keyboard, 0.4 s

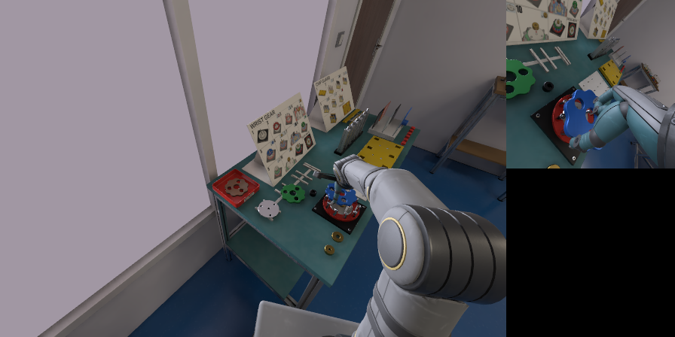R 300 545 455, 0 100 -6, 59 5 81, 58, tips 12 1 104, 18 35 54, 2 109 101. Base. Camera 1481, 0 68 73, 100 0 0

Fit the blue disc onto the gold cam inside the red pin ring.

> d31 f14 w15 q14 x15
